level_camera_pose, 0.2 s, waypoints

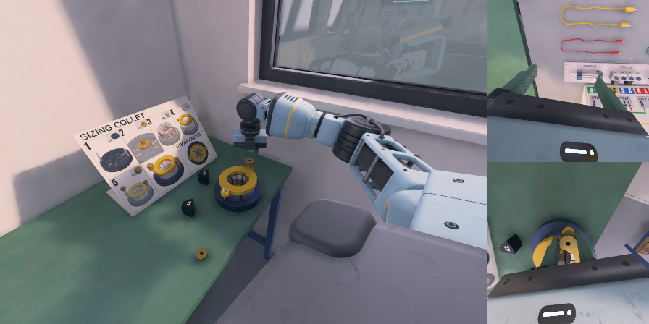R 24 434 563, 0 100 0, 100 0 -8, 31. L -630 233 -278, 0 100 0, -71 0 -71, 110. Base. Head -45 38. Camera 540, 0 62 79, 100 0 0
R506608391500600500600500492031 L343558181500600500429500429110 B500500500 E500500

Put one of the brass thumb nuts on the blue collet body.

R506610391500600500600500492000
